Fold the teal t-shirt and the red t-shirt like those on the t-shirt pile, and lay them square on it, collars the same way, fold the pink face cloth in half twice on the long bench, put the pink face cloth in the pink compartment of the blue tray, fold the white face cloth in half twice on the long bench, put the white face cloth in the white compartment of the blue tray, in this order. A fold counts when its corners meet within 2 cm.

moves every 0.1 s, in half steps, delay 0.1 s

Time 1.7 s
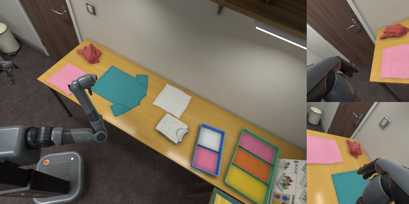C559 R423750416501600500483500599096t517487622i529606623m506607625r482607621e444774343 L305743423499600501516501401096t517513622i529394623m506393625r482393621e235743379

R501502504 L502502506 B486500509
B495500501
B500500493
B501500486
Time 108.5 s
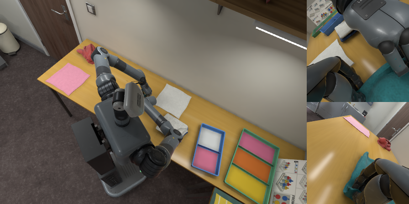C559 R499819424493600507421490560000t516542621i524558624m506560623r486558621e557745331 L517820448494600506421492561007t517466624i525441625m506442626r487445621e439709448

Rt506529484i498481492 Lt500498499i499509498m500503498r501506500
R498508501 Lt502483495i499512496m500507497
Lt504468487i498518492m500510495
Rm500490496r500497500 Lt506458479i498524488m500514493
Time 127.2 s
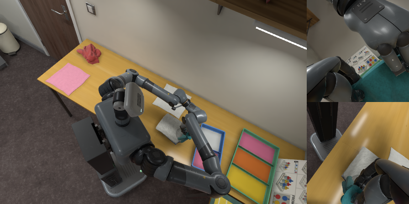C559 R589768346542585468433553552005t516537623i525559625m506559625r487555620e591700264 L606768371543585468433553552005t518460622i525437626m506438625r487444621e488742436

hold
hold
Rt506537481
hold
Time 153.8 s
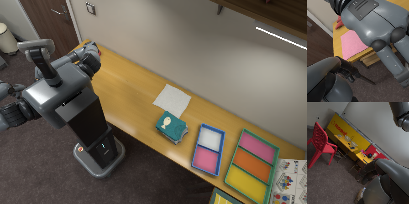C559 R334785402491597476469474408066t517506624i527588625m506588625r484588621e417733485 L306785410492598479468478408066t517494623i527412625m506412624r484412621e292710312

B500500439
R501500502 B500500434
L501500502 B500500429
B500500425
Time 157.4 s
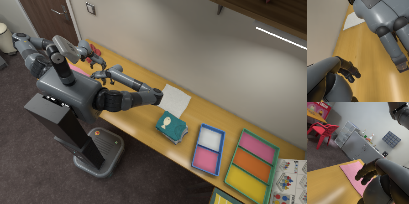C559 R425784451476597504404476512063t517507624i527586625m506587625r484587621e528733393 L417784485482598500402482492066t517494623i527412625m506412624r484412621e321707461

R517496500498530494500t500505500i500497500m500498500 L440494558501470491500
R519496499500534494500t500511500i499493500m500496500r500497500 L439494561501468491500
R518496498500534494500t500501500i500499500m500499500 L444494561502470493500
R519494499498534494500t500507500i500496500m500496500r500497500 L449496559504470492500
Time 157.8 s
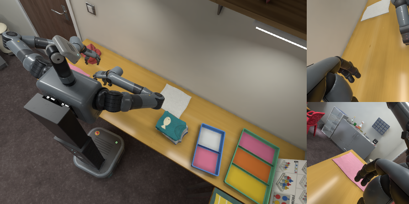C559 R429784450481598507408480534051t517515624i527582625m506584625r484584621e530734386 L404783498489599497405488470066t517494623i527412625m506412624r484412621e314700454

R520494501498536494500t500496500i500500499m500498500 L450496557504472494500
R522494503498536494500t500499500i500498500m500497500r500498500 L450496550502474495500m500501500
R522494501496536495500r500498500 L452498550503476497500
R520494501496536495500t500501500i500498501m500497500r500497500 L452502550503478497500t500499500i500501500m500502500r500501500
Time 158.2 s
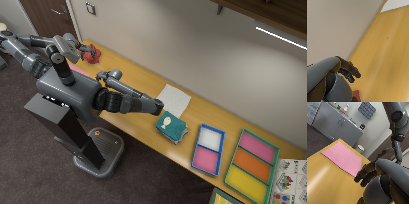C559 R434782451487599509419484557050t517514624i527581625m506581625r484582621e530740378 L394782509494600497413493452066t517494623i527412625m506412624r484412621e311696450

R520494501496536495500t500505500i500497500m500498500 L451504548501478497500
R518496502496536495500t500502500m500498500r500498500 L451506548501476497500t500497500i500503500m500503500r500503500
R518496502495536493500t500505499i500497499m500498499r500498500 L450510550504476499500t500495500m500501500
R520496501495536493500t501511498i499493499m500495499r500497500 L449514553504476499500t501487500i499507500m500503500r500505500
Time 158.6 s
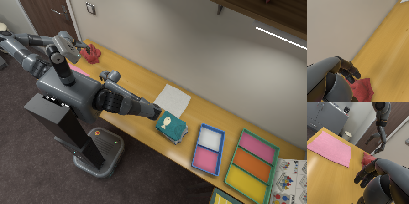C559 R438781451493599509438489577045t517517624i526578625m506579625r485579621e527746373 L384783520496600497422496437062t517493623i527414625m506414624r484414621e310694449

R520496501494536496500t500501500i500499500m500499500r500497500 L450516557504474499500t500496500i500504500m500504500
R520496501495534498500t500507499i500496500m500497500r500497500 L449518559502472499500t501490500i500506500m500504500r501506500
R520496501495534498500t499496501i500500501 L448520562502472499500t499500500i500502500m500502500r500502500
R518496504494534496500t500502500i500498500m500499500r500497500 L444520563504472499500t500497500i500505500m500505500r500505500e509518512
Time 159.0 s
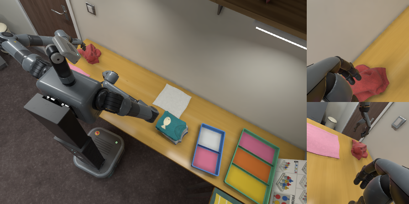C559 R443780451498600506460494591034t517524623i526573624m506575624r485575621e523751371 L373787533498600498436497423047t517483624i527420625m506418624r484420621e310697449

R516496503494530496500t501507499i500495499m500497500 L449520557504474499500r500505500
R514496503495526498500t500499500i500499500m500498500e488508509 L455518553504476499500t500497500i500505500m500505500
R511498502496522499500t500500501i500499500m500499500e490506508 L463516545504480499500t500497500i500504500m500505500r500504500
R509498501497518499500t499495501i500502500m500499500r500499500 L471512538502484499500t500495500m500501500r500504500
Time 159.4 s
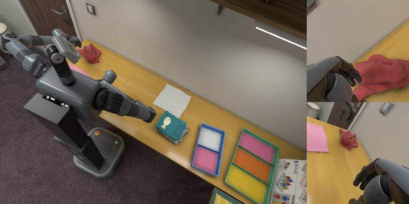C559 R446779451500600502481498598030t517525623i526571624m506573624r485573621e520754371 L362791545499600500452500412040t517481624i526425625m506424624r485425621e312702452

R506498500497512499500i500501500 L480508527502488499500t501483496i499509498m500505499
R504498501497508499500t500498500 L487502517503492501500t500499500i500501500m500501500r500501500
R502498499 L493500509t501490498i499507499m500505499
Lt499508502i500496501m500501501
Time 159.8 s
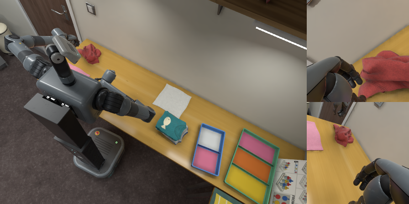C559 R447779452501600500489500599034t517522624i526572624m506572624r485572621e518755373 L358792550499600501459500409027t517472622i526431624m506427624r485428621e313705454

hold
hold
L501506504t500503500i500499500
L503514509500502500500
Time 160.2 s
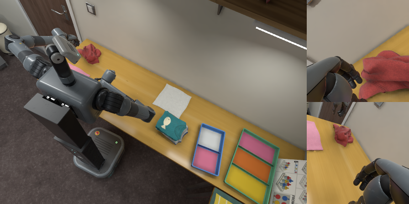C559 R447779451501600500489500599034t517522624i526572624m506572624r485572621e518755373 L358792550499600501459501409033t516478624i526428625m506428625r485428621e314705454

L505522519
L507530525500504500500
L510538526500504500500
L512542527500504500500
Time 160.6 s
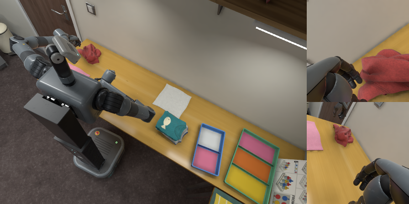C559 R447779451501600500489500599034t517522624i526572624m506572624r485572621e518755373 L359798555499600501457500410034t517478623i526428625m506428625r485428621e317710457

L513540525500504500500
L512534521
L508524516
L504516511502502499500
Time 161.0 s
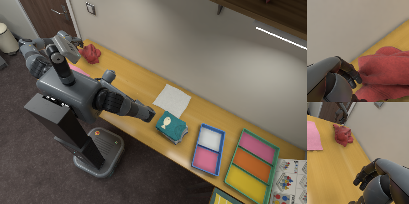C559 R447779451501600500489500599034t517522624i526572624m506572624r485572621e518755373 L362806559500600500455500411034t517478623i526428625m506428625r485428621e324717461

L500508506
hold
hold
L502498499
hold
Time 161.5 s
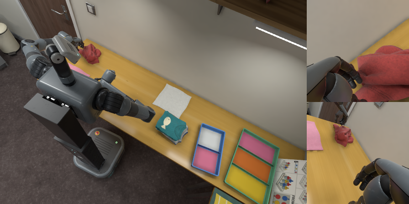C559 R447779451501600500489500599034t517522624i526572624m506572624r485572621e518755373 L362808561500600501454501411034t517478623i526428625m506428625r485428621e326720462

L500500500
L498506501
L496512499
L491520499
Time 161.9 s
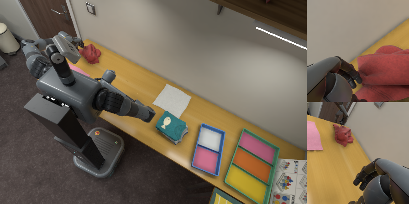C559 R447779451501600500489500599034t517522624i526572624m506572624r485572621e518755373 L362808561500600501454501411034t517478623i526428625m506428625r485428621e326720463

L489526500
L489528500
L493526498
L496524499
